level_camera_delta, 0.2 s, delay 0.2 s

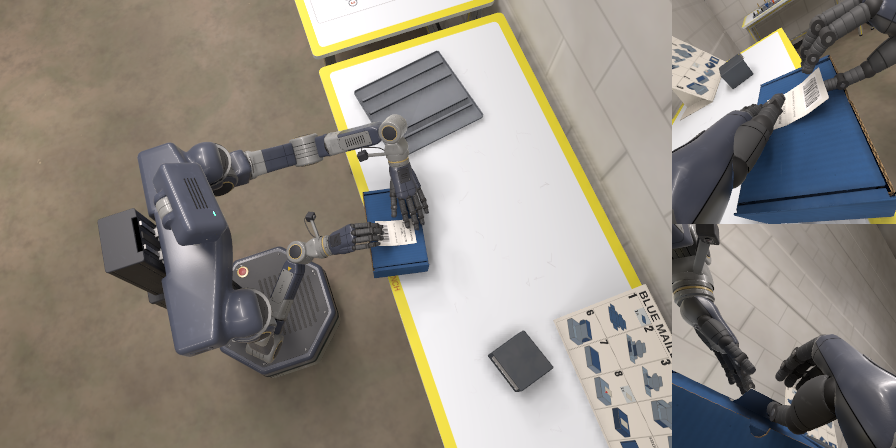R -33 1429 475, 95 29 15, 30 -95 -2, 26, tips 15 25 125, 21 66 125, 4 66 125, -13 67 122, -28 68 109. L 29 1474 578, -11 98 -17, -38 11 92, 27, tips 56 -104 74, 26 -139 102, 4 -154 102, -17 -145 98, -40 -123 85. Base. Camera 2353, -10 94 33, 99 10 0

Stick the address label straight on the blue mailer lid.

R501496500500500500499t500501499i500500500m500500500r500500500l500500500 L484516498500501501501t500500500i501496494m500501500r500500500
